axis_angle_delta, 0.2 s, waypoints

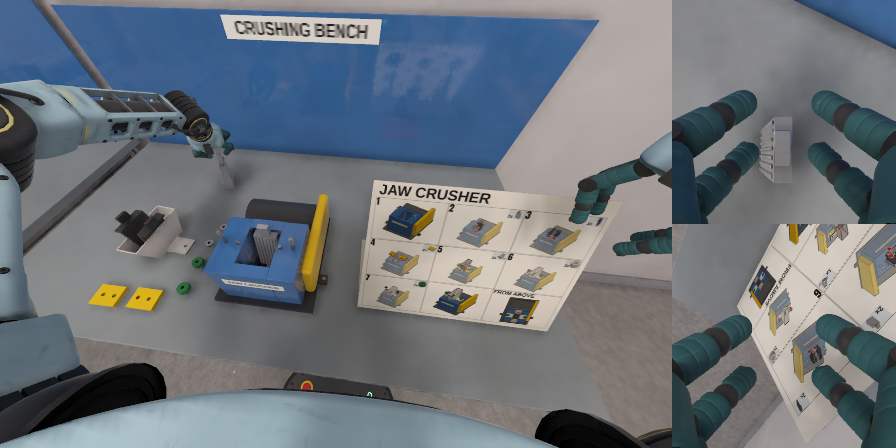R 331 -332 314, 0 -1 -100, 87 49 0, 36, tips 19 -26 131, 19 26 131, -19 26 131, -19 -26 131. L 696 428 138, 57 28 -77, 44 -90 0, 31, tips 19 24 131, 19 -24 131, -19 -24 131, -19 24 131. Camera 128 6 544, 60 5 -80, 9 -100 0

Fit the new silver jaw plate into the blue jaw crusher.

right position: 0.0 0.0 0.0; gripper: 3.7; thumb: 0.0 0.0 0.1; index: 0.0 0.0 0.0; middle: 0.0 0.0 0.0; ring: 0.0 0.1 0.0
left position: 0.3 0.2 -0.9; rotation: 0.15 -0.97 -0.19 0.2; gripper: 3.1; index: 0.0 0.0 0.0; middle: 0.0 0.0 0.0; ring: 0.0 0.0 0.0
